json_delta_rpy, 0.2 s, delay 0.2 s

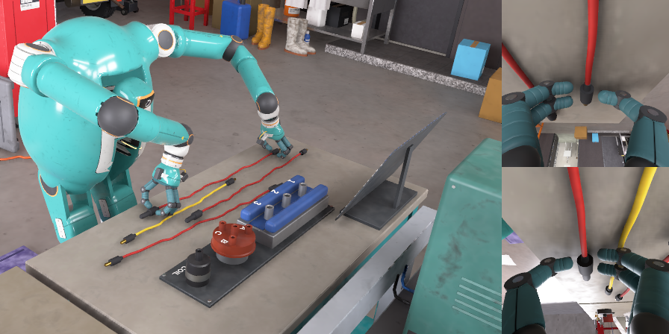R 318 -79 5, -2 -40 -91, 100 -6 0, 32, tips 0 -25 130, 12 23 130, -12 24 131. L 353 518 5, 2 40 -92, -100 6 1, 32, tips 0 26 130, 12 -24 129, -12 -24 130. Base. Camera 1305 -1166 922, -47 76 -45, 82 57 10

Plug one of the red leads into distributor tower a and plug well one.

{"right": {"position": {"x": 0.4, "y": -1.6, "z": 0.9}, "grip": 0.18, "thumb": {"thumb_x": 0.0, "thumb_y": 1.0, "thumb_z": 0.0}, "index": {"index_x": 0.0, "index_y": -0.9, "index_z": 0.0}, "middle": {"middle_x": 0.0, "middle_y": -1.0, "middle_z": 0.0}}, "left": {"position": {"x": 0.2, "y": -1.5, "z": 2.1}, "grip": 0.18, "index": {"index_x": 0.0, "index_y": 1.0, "index_z": -0.9}, "middle": {"middle_x": 0.0, "middle_y": 1.0, "middle_z": 0.0}}}
